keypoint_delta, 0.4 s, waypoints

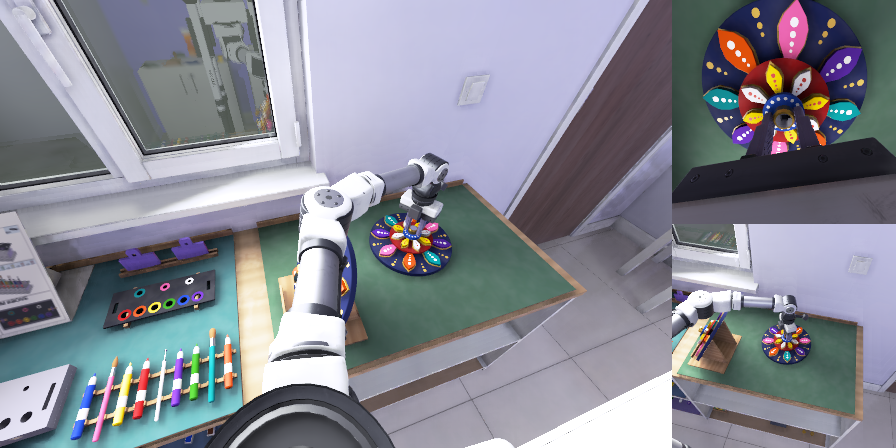R 248 605 585, 0 100 0, 78 1 -63, 29. Base. Camera 1438, 0 71 71, 100 0 0

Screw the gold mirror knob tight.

R500500500487500508513500492 B500500500
